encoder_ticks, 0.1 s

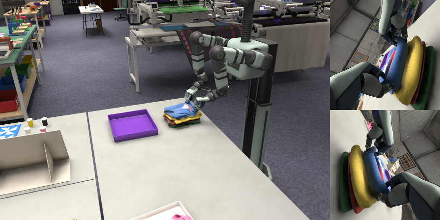R joints 115 -16 7 129 -18 75 -36, 433 -57 92, 44 1 -90, 75 55 37, 0, tips 14 32 103, 16 48 104, 6 38 53, -9 36 47. L joints 110 -6 4 130 -46 76 -68, 432 72 94, 44 1 -90, -79 48 -38, 0, tips 11 -31 103, 15 -49 105, 6 -37 53, -8 -36 47. Torso joints 778. Base. Camera 1155 1560 893, -29 -85 -44, -94 34 -3
3361,1867,2129,3521,1838,2901,1639,0,14,32,103,16,48,104,6,38,53,-9,36,47,3295,1984,2097,3528,1526,2918,1280,0,11,-31,103,15,-49,105,6,-37,53,-8,-36,47,778,0,0,2048

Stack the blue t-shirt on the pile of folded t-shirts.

3364,1879,2138,3523,1845,2892,1635,0,14,40,100,15,39,101,6,37,55,-9,36,48,3295,1998,2107,3530,1536,2914,1273,0,14,-40,100,15,-39,101,6,-37,55,-8,-36,49,778,0,0,2048
